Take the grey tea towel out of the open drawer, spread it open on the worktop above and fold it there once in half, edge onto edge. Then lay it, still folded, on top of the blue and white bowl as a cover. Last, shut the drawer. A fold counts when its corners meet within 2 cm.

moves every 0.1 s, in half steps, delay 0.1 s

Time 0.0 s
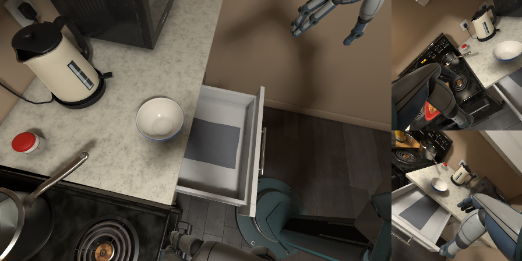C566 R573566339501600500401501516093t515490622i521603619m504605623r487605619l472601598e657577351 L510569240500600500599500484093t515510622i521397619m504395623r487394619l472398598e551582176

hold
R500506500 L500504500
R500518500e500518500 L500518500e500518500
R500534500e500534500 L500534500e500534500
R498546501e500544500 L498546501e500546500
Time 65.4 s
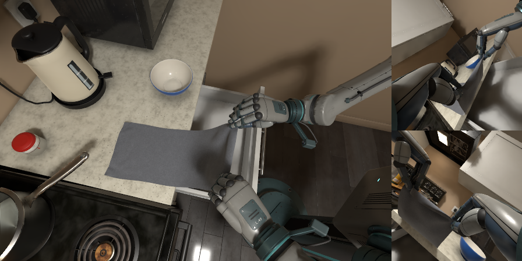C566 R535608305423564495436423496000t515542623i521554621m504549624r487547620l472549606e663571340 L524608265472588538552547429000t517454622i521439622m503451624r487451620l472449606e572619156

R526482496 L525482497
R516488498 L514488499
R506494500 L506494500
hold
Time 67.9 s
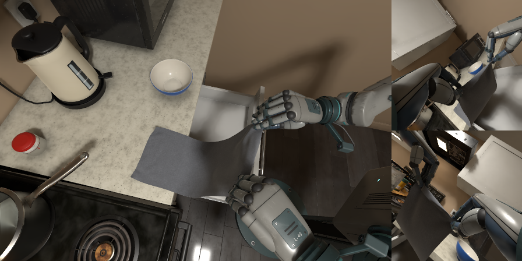C566 R544598299423564495436423496000t515542623i521554621m504549624r487547620l472549606e673562335 L528592262472588538552547429000t517454622i521439622m503451624r487451620l472449606e566616160

R502496499
R502494499
R501490502 L496498500
R496486501 L492498501
R478486504 L478500504499498498500
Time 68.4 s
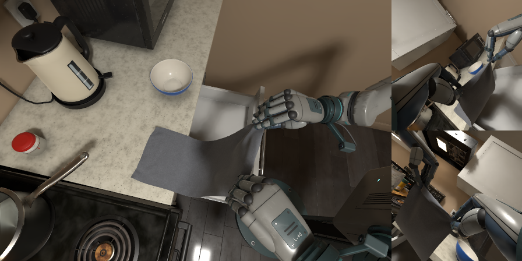C566 R544596299423564495436423496000t515542623i521554621m504549624r487547620l472549606e673561334 L528592262472588538552547429000t517454622i521439622m503451624r487451620l472449606e566616160

R458490508 L464502508
R438492512500502500500 L451504511500498500500
R426494514 L441504513500496500500
R420498515500502500500 L436508513497496499500
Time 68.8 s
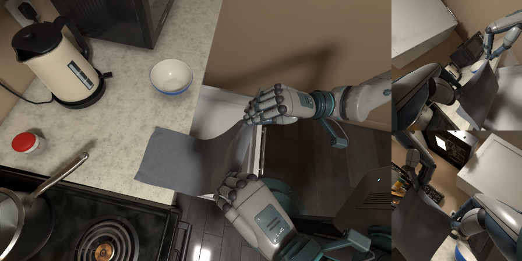C566 R534594301424564496436423497000t515542623i521553621m504549624r487547620l472549606e663562332 L519592263472589537554546429000t517454622i521439622m503451624r487451620l472449606e562614163

R422504516 L436512513497496499500
R424516515501504502500 L434522513500496500500
R426528514 L434530513500496500500
R428536514500504504500 L434536513500496500500
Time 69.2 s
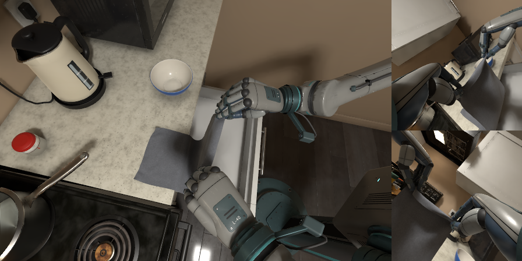C566 R517596305424564498436424498000t515542623i521553621m504549624r487547620l472549606e649568329 L505596266472590535556545430000t517454622i521439622m503451624r487451620l472449606e558613167

R431540515500504504500 L435540515500496500500
R437544514499504503500 L441544513500496500500
R442546512501504502500 L446544511
R447548508501504504500 L450546509
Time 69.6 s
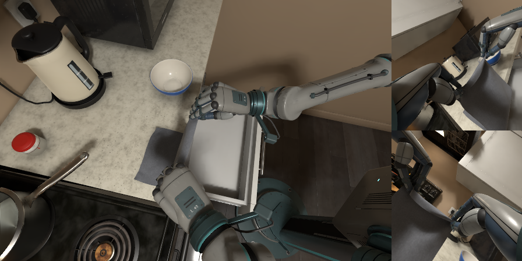C566 R502605308423563499437423500000t515542623i521553621m504549624r487547620l472549606e636580327 L491605269472590534558544431000t517454622i521439622m503451624r487451620l472449606e556613169

R449550507501504504500 L452548508
R454550510499504503500 L456548509
R456548509 L459550510
R462548507501502502500 L464548508
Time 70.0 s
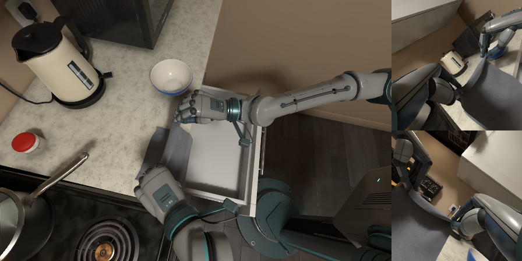C566 R492616310422562501438422501000t515542623i521553621m504549624r487547620l472549606e627594323 L481616271472590534558544431000t517454622i521439622m503451624r487451620l472449606e554613171

R469548504501502502500 L468546506
R476546505 L474546506
R478544504 L478546504
R483542505 L482542503500498500500
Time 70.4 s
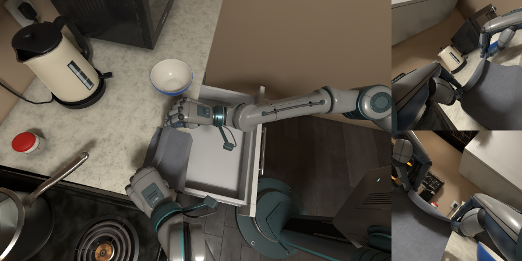C566 R485626312421562502438421502000t515542623i521553621m504549624r487547620l472549606e622606318 L474626272472590534558544431000t517454622i521439622m503451624r487451620l472449606e553613173

R486536503 L484538502
R492530501 L490528502
R494524500 L494524500
R496518500 L496516501
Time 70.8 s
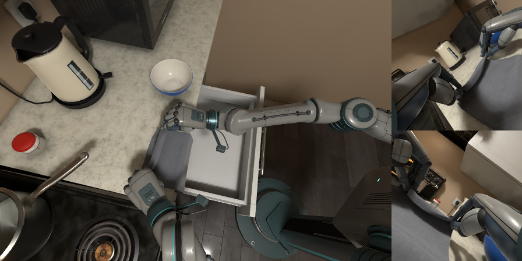C566 R482634312421562502438421502000t515542623i521553621m504549624r487547620l472549606e620615315 L471634273472590534558544432000t517454622i521439622m503451624r487451620l472449606e552613174

R498512501 L498510501
L498506501
L500502500
hold
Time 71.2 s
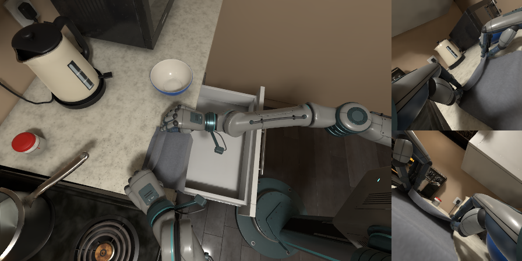C566 R482636312421562502438421502000t515542623i521553621m504549624r487547620l472549606e620617314 L471636273472590534558544432000t517454622i521439622m503451624r487451620l472449606e552613174

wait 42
Lt500487493i500507498m501505497r500498500l500498500
L499498503t499500498i500501500m501495499r500495500l499494501
L500498504t498515500i500494500m500482501r500482501l499484502
L500498506t498521501i500491500m500479501r500481500l500482501
